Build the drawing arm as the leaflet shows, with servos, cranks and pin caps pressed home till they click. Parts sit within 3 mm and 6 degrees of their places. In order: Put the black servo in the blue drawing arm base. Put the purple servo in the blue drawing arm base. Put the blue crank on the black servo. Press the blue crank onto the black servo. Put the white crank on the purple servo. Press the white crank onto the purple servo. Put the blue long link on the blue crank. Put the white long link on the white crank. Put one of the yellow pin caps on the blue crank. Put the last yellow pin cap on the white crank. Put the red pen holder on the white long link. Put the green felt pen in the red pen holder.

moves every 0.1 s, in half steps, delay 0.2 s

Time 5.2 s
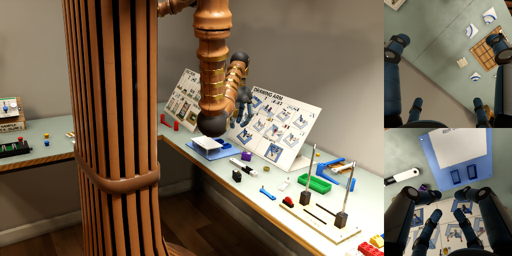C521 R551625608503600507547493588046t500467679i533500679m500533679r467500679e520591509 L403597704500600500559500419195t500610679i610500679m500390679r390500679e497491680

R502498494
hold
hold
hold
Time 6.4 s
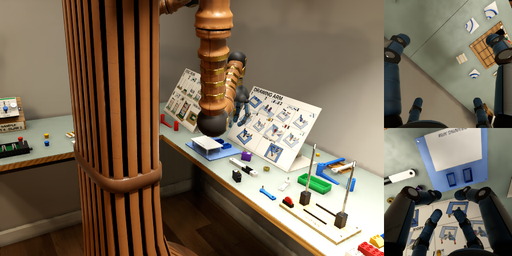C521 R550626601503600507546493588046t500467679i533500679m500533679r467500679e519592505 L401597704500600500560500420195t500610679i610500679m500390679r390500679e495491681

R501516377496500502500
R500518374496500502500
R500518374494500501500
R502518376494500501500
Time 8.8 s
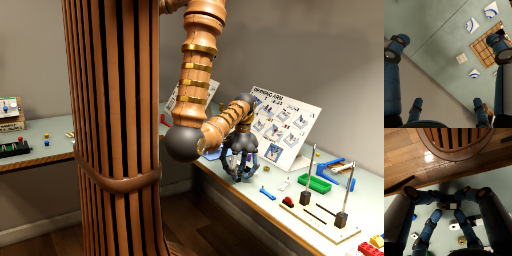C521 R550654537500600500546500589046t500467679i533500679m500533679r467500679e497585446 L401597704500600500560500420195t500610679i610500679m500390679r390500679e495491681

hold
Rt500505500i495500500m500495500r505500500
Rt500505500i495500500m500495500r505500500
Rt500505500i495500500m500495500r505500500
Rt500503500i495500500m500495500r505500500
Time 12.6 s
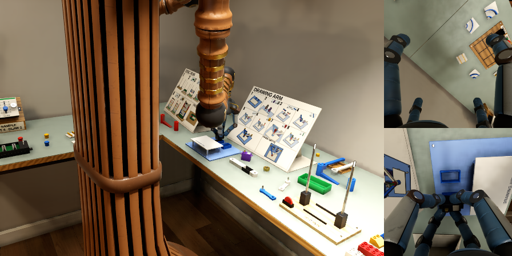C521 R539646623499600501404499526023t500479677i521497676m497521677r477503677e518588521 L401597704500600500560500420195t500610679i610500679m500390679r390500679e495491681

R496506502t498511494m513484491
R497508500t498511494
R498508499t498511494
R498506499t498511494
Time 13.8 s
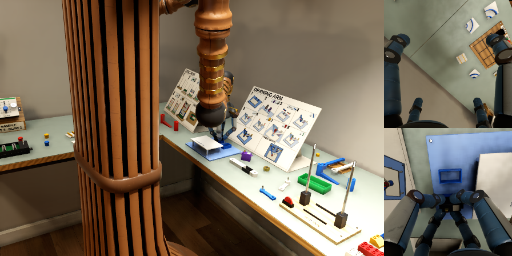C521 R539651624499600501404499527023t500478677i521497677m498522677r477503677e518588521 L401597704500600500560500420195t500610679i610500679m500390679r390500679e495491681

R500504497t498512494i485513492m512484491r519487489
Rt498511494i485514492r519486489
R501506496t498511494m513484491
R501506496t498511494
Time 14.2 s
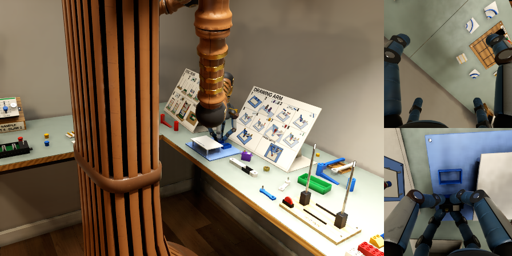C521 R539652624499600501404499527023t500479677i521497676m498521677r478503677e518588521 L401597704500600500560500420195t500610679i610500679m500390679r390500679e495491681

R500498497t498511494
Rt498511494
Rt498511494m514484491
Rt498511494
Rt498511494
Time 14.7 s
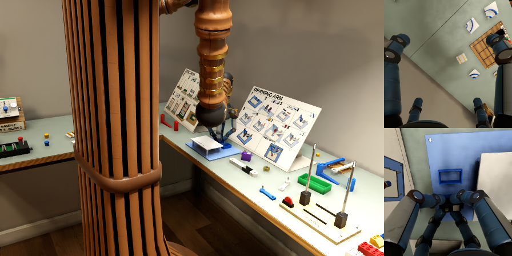C521 R539652624499600500404499527023t500479677i521497677m498521677r478503677e518588521 L401597704500600500560500420195t500610679i610500679m500390679r390500679e495491681

Rt498511494
Rt498511494i485511492m511484491r518489489
R501500496t499505498i493504497m504492497r509496496
Rt500499500i500501500m501500500r500499500
Ri501500500m500501500r499500500
Rt500498500i502501500m501502500r499499500
R500500497t500498500i503501500m501502500r498499500
Rt500497500i504501500m502503500r497498500
Rt500492500i510502501m503509500r492497500
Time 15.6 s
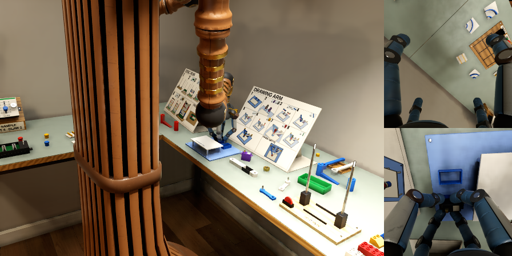C521 R539652624499600501404499527029t500476677i523497677m496524677r475504678e518588521 L401597704500600500560500420195t500610679i610500679m500390679r390500679e495491681

Rt500492501m504511501r491497501
Rt500494501i507502502m502507502r494498501
hold
R500488497
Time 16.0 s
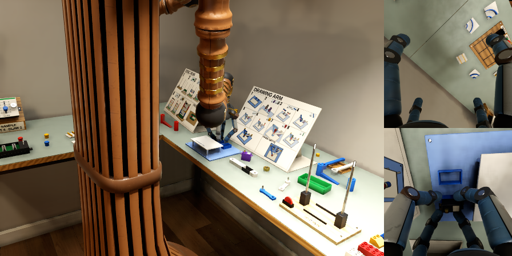C521 R539652624499600501404499527046t500468678i532499678m500534678r467500678e518588521 L401597704500600500560500420195t500610679i610500679m500390679r390500679e495491681

R501470498
R506448492500506500500t500499500
R513432480499512502500m500499500
R528442453499526502500t500502500i497500499m500496499r502500499
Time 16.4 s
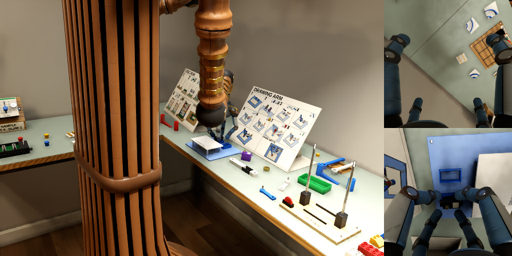C521 R539646624499600501404499528048t500467678i533500679m500534679r466500679e518588521 L401597704500600500560500420195t500610679i610500679m500390679r390500679e495491681

R547466425499546502500t500505498i492500497m500492497r507500497
R559486407500560500500t500501500i498500499m500497499r502500500
R561494401498566499500i502500501m500502501r499500501
R560496402497568500500r497500502
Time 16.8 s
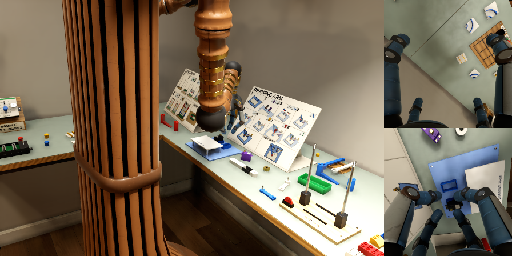C521 R548637610499600502417498556039t500470677i528500677m500529677r470500677e519591511 L401597704500600500560500420195t500610679i610500679m500390679r390500679e495491681

R561494403497568500500t500499501
R557500412497558500500
R549514426498544499500
R533526450498528499500
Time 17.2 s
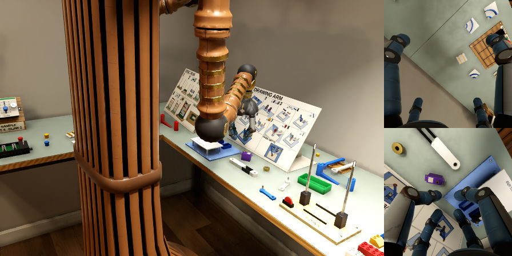C521 R561637589499600502454498589045t500468679i532500679m500532679r468500679e518593497 L401597704500600500560500420195t500610679i610500679m500390679r390500679e495491681

R514534475498512499500
R502526491
hold
R500500497500500500500
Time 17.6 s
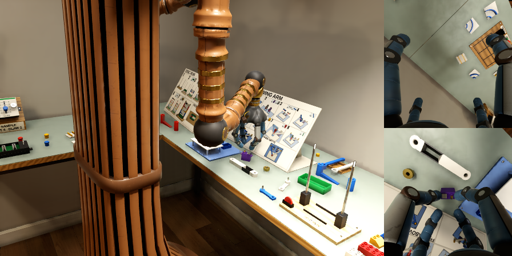C521 R565643583500600501466499594045t500467679i532500679m500532679r468500679e517593492 L401597704500600500560500420195t500610679i610500679m500390679r390500679e495491681

hold
hold
R500510497
R500528497
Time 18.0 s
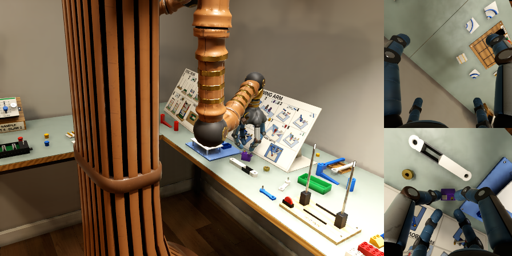C521 R566643583500600501466499594045t500468679i532500679m500532679r468500679e517593492 L401597704500600500560500420195t500610679i610500679m500390679r390500679e495491681

R498538496
R497536498
R498530499
R501522498
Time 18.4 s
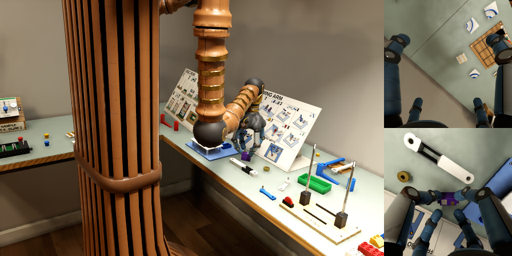C521 R565650583500600500466499594045t500468679i532500679m500532679r468500679e516593491 L401597704500600500560500420195t500610679i610500679m500390679r390500679e495491681

R500514497
hold
hold
Rt500501500m500499500
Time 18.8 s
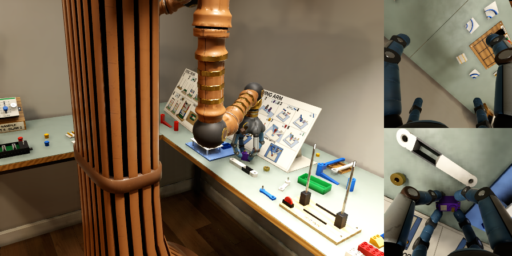C521 R565654583500600501466499594045t500468679i532500679m500532679r468500679e516593490 L401597704500600500560500420195t500610679i610500679m500390679r390500679e495491681

R501498498498500499500t500505500i496500500m500495500r505500500
Rt500505500
Rt500505500i495500500m500495500r505500500
Rt500505500i495500500m500495500r505500500
Rt500505500i495500500m500495500r505500500
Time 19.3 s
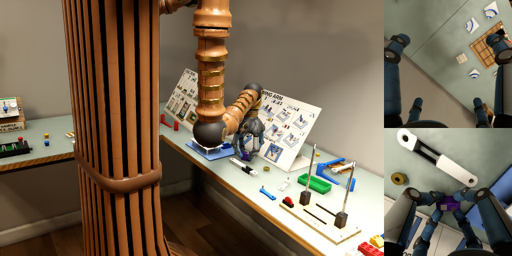C521 R565654583500600500466500594036t500472679i529500679m500528679r472500679e516593491 L401597704500600500560500420195t500610679i610500679m500390679r390500679e495491681

Rt500501500i495500500m500499500r501500500
Rt500505497i494501497m500493496r507499496
Rt500510494i487501492m500485492r515499492
Rt500515492i480501488m501478488r522499488
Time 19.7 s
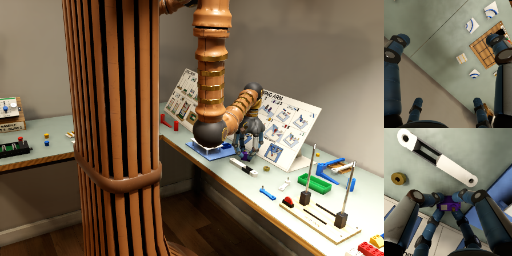C521 R565654583500600500466500594032t500475680i525499680m500526680r474501680e516593491 L401597704500600500560500420195t500610679i610500679m500390679r390500679e495491681

hold
Ri485505492m504483491r520495489
Ri488508494m505485492r519492489
Rr519491489
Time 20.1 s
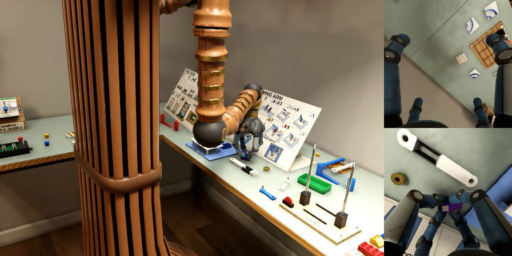C521 R565654583500600500466500594021t500479677i519495675m497520676r478505677e516593491 L401597704500600500560500420195t500610679i610500679m500390679r390500679e495491681

R498486499502502501500i488509493m506484491
R497466500502506501500
R491456508500526500500i488511493m507484491r519489489
R483456519498554499500
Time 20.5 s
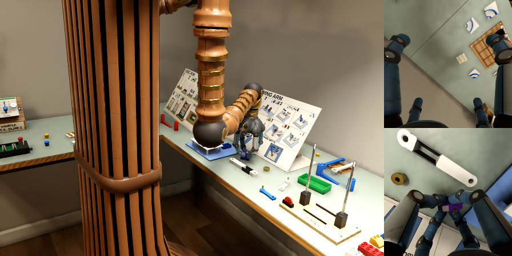C521 R565652583500600500467499594022t500479677i519495676m497520677r478504677e516593491 L401597704500600500560500420195t500610679i610500679m500390679r390500679e495491681

R477464527498570499500
R474478531499574502500i488512494m508484491r519488489
R474488531499574502500
R477490527500574500500t499512494i488514494r519486489
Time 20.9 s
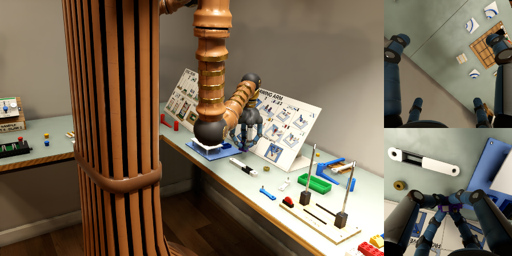C521 R561643588501600500508500600022t500479677i519495676m497520677r478504677e517593496 L401597704500600500560500420195t500610679i610500679m500390679r390500679e495491681

R478490526500574500500
R478490526500574500500
R478490526500574500500t499512493i488515493m510484491r519485489
R478490526500574500500
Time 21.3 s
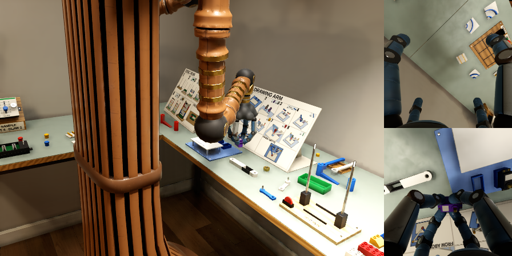C521 R556642595500600499561501579022t500479678i520496676m496520677r478504677e518592501 L401597704500600500560500420195t500610679i610500679m500390679r390500679e495491681

R477490527500574500500
R475490526500574500500
R474490528498572499500
R473492532498572499500t499512493m511484491e492492537
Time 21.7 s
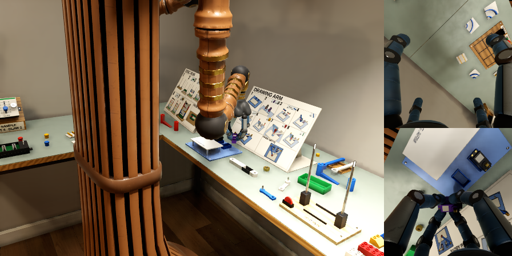C521 R551640601500600498594501534022t500479677i520496676m496520677r478503677e518592506 L401597704500600500560500420195t500610679i610500679m500390679r390500679e495491681

R473504532500568500500t499512493
R474522531500558500500t499512494m512484491
R485532519500538500500t498512494
R494530508501516498500t498512493
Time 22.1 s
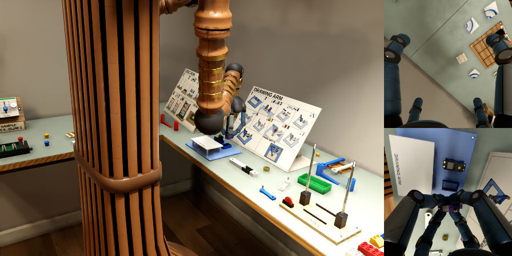C521 R545640608499600497598500481022t500479677i520496676m497520677r478503677e517590513 L401597704500600500560500420195t500610679i610500679m500390679r390500679e495491681

R498520499t498512493m513484491
R498508496t498512493
Rt498512493
R500498497502500501500t498512493
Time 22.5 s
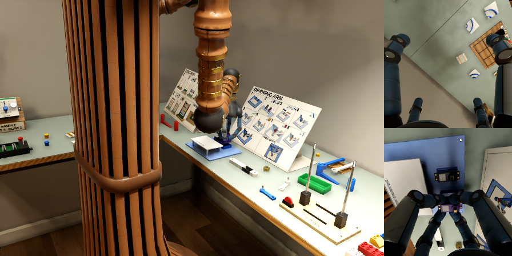C521 R544646611500600497595499469022t500479677i520496676m497520677r478504677e517590513 L401597704500600500560500420195t500610679i610500679m500390679r390500679e495491681

Rt498512493m514484490
Rt498512493i487515492
R500502497501498498500t498512493
R498506496504496495500t498512493
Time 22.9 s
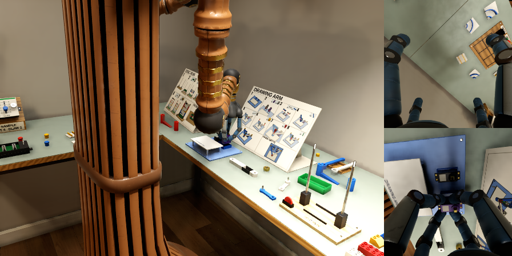C521 R544646611499600497595500469022t500479677i520496676m497520677r478504677e517590513 L401597704500600500560500420195t500610679i610500679m500390679r390500679e495491681

R498508496t498512493
R498508496t498512493
R498508496t498512493
R500508497t498512493
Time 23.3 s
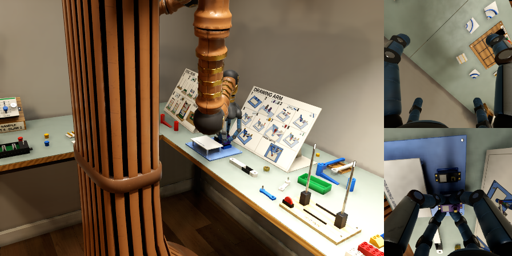C521 R544648611501600499596498471022t500479677i520496676m497521677r478504677e516591511 L401597704500600500560500420195t500610679i610500679m500390679r390500679e495491681

R501508498t498512493
R500510497t498512493
R500508497t497512493
R500506497t497512493
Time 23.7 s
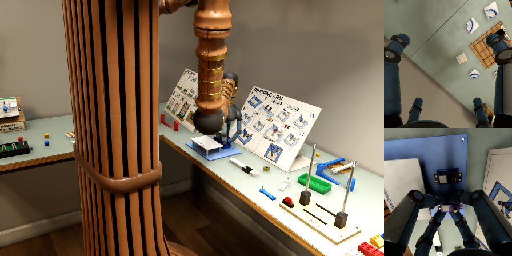C521 R544650610501600499596498471022t500479677i520496676m497521677r478504677e516591511 L401597704500600500560500420195t500610679i610500679m500390679r390500679e495491681

R500506497t497512493
R500506497t497512493
R500504497t497512493
R500502497t497512493
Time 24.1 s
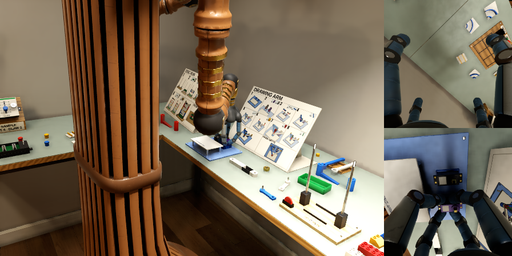C521 R544652610501600499596498471022t500479677i520496676m497521677r478504677e516591510 L401597704500600500560500420195t500610679i610500679m500390679r390500679e495491681

R500504497t497512494
Rt497512493
R500506497t497512494
Rt497512494
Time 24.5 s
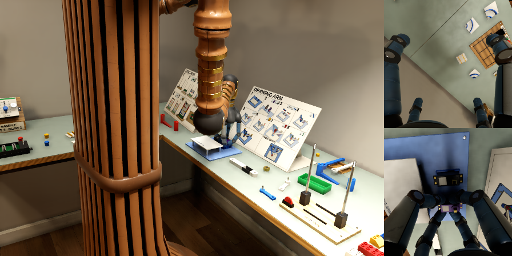C521 R544652610501600499596499471022t500479677i520496676m497521677r478504677e516591510 L401597704500600500560500420195t500610679i610500679m500390679r390500679e495491681

R500498497t497512493
Rt497512493
Rt497512493
Rt497512493
Rt497512493
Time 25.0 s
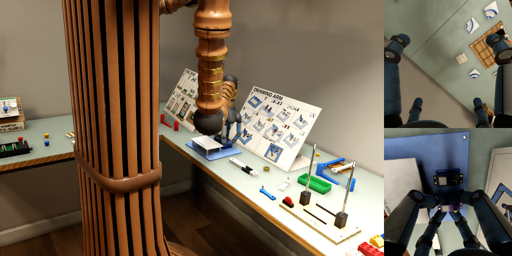C521 R544652610501600499596499471022t500479677i520496676m497521677r478504677e516591510 L401597704500600500560500420195t500610679i610500679m500390679r390500679e495491681

Rt497512493
Rt498510494i489509494m508486492r516491491
Rt499504498i496504498m504495498r506496497
Rt500499500i501500500m500501500r499500500
Rt500499500
R500500497t500498500i502501500m501502500r499499500
Rt500498500i503501500m501502500r498499500
Rt500494500i506502501m502506500r494498500
Rt500490501i512504502m503511501r490496501
Rm503509501
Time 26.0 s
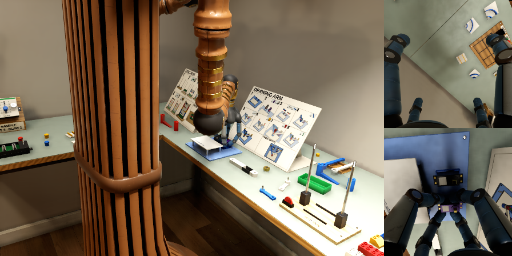C521 R544652610501600499596498471030t500474677i524496676m497524677r474504677e516591510 L401597704500600500560500420195t500610679i610500679m500390679r390500679e495491681

Ri506502502r495497501
R500498497i502501501m501502501r495497501
R498482496r495496502
R500462493r495496502
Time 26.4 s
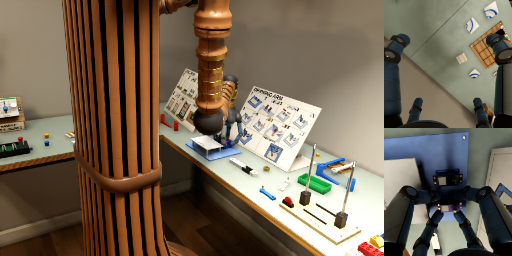C521 R544652610501600498596499471048t500466678i533499678m500533678r468501678e516591510 L401597704500600500560500420195t500610679i610500679m500390679r390500679e495491681

R505446474r499499501
R513438450t500501500i499501500m500498500r502501500
R524456420t500507500i493501500m500493500r509501499
R531480393500498500500t500511500i489500500m500488500r513501499
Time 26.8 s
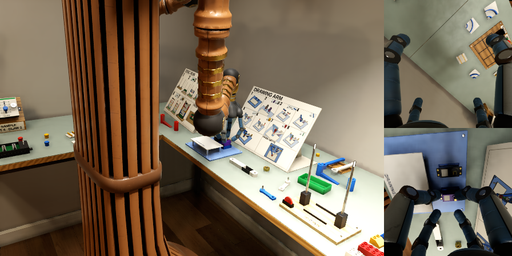C521 R545642605501600499596498471047t500466678i533500678m500533679r465499679e516592506 L401597704500600500560500420195t500610679i610500679m500390679r390500679e495491681

R535494381t500511500i489500500m500488500r513501500
R537498380499498502500t500503500i497500499m500498499r502500499
R535500381499498502500t500504498i494500497m500494497r506500497
R534500383t500503500i496500500m500496500r504500500
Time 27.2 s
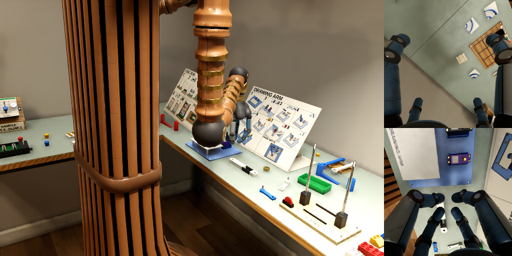C521 R552639581501600500596499473025t500478679i523500679m500522679r478500679e515593486 L401597704500600500560500420195t500610679i610500679m500390679r390500679e495491681

R534500383499498502500i498500501m500497501r502500501
R537500382t500502501i498500501m500498501r502500501e490486412
R534500383498498499500t500501500i498500499m500498499r502500499e490482412
R533500384498498499500t500504498i493500497m500493497r508500497e483480417
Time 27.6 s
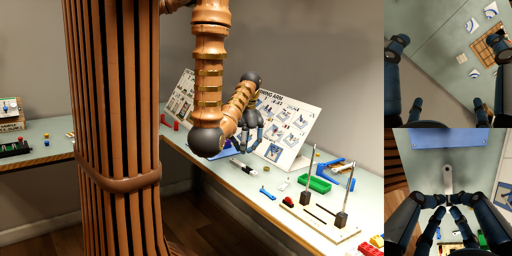C521 R560639555500600500596500474019t500481679i520500678m500519679r480500679e512591465 L401597704500600500560500420195t500610679i610500679m500390679r390500679e495491681

R534502383500498500500t500500499i501500500m501500500r500501500e477476422
R533504384t500502499i498500499m500497499r503500499e474472425
R530514395t500504498i494500497m500494497r505500497e477474435
R525524411t500506497i491500495m500491495r509500495e480476447
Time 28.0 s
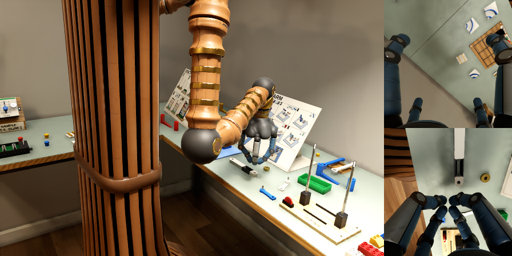C521 R567639530500600501597500475014t500482677i517500677m500516677r484500677e507585446 L401597704500600500560500420195t500610679i610500679m500390679r390500679e495491681

R517532442500498500500
R508534473i496500498r504500498
R502524491
hold
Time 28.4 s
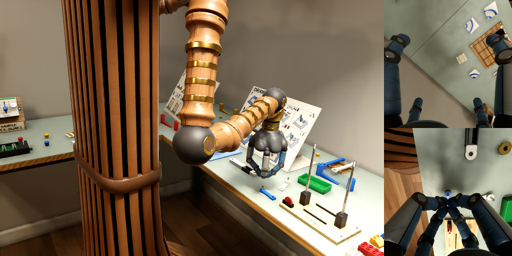C521 R571646517500600501597500476005t500487675i512500674m500511675r489500675e503582437 L401597704500600500560500420195t500610679i610500679m500390679r390500679e495491681

R498500499
hold
Rm500496498
Rt500501500i498500499m500497499r503500499
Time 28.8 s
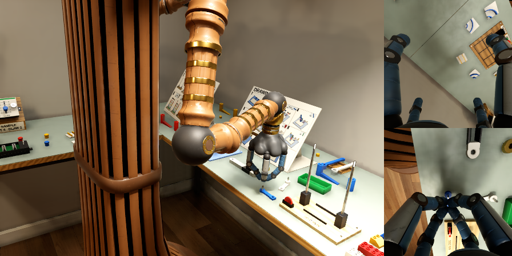C521 R571647517500600501597500476005t500487675i512500675m500511675r489500675e503582437 L401597704500600500560500420195t500610679i610500679m500390679r390500679e495491681

R500500497500502500500r502500499
R501512496497508500500
R502524494497512500500t500495503i506501504m500505503r495501503
R504530495500510500500t500498501i502501502m500501501r499501501
R502530497t500497502i504501503m500506503r495501503
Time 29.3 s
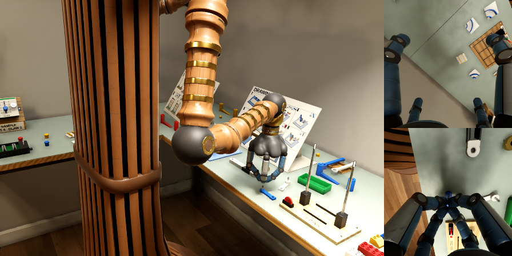C521 R571649517500600499596500471007t500485677i513499676m500512676r487499676e502582439 L401597704500600500560500420195t500610679i610500679m500390679r390500679e495491681

R500526497m500504502r496500502
R500520497i502500501
R500512497
hold
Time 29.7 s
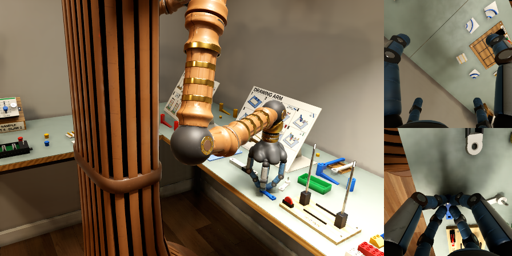C521 R571655517500600499595500469015t500482679i517500678m500517679r483500679e502582439 L401597704500600500560500420195t500610679i610500679m500390679r390500679e495491681

hold
Rt500502500i498500500m500498500r502500500
Rt500505500i496500500m500495500r505500500
Ri496500500
Rt500505500i495500500m500495500r505500500
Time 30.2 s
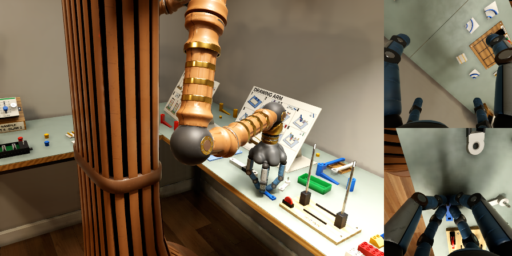C521 R571656517500600500595500469011t500485679i516500679m500516679r484500679e502582439 L401597704500600500560500420195t500610679i610500679m500390679r390500679e495491681

Rt500505500i495500500m500494500r505500500
Rt500505500i495500500m500494500r506500500
Rt500501499m500494499r507500499
Rt500504497i495500497m500494496r506500496
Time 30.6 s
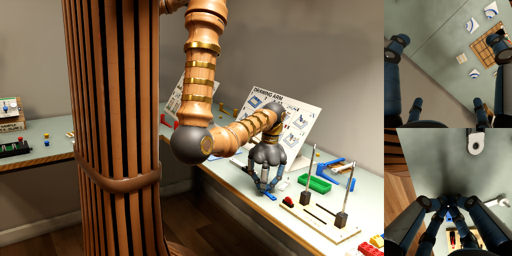C521 R571655517500600500595500469003t500489680i512500680m500512681r488500680e502582439 L401597704500600500560500420195t500610679i610500679m500390679r390500679e495491681

Rt500507496i491500494m500490493r509500494
Ri491500494m500491494r507500495
Rt500505498i493500496m500493496r505500497
Rt500505497
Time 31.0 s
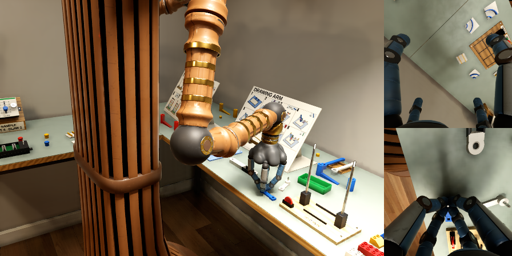C521 R571656517500600499595500469001t500489679i511500679m500510679r490500679e502582439 L401597704500600500560500420195t500610679i610500679m500390679r390500679e495491681

hold
R500498497 L501498498503500500500t500498500i498500500m500502500r502500500
R498490499 L512496497519502505500t500492500i492500500m500508500r508500500e520476490
R499480502 L525494497537502511500t500488500i488500500m500512500r512500500
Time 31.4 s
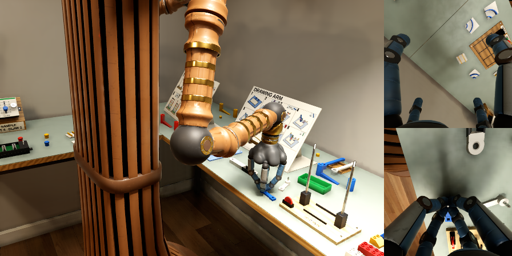C521 R571656517500600500595500469001t500489679i511500679m500510679r489500679e502582439 L401597704500600500560500420195t500609679i609500679m500391679r391500679e495491681

R499474502e509500502 L534492495545502514500t500490500i489500500m500511500r511500500
R498474506 L539492495545504514500t500492500i489500500m500511500r511500500
R486466537 L564484501532508507500t500495500i489500500m500511500r511500500
R474460573500498500500 L593480510517514501500t500495500i489500500m500511500r511500500
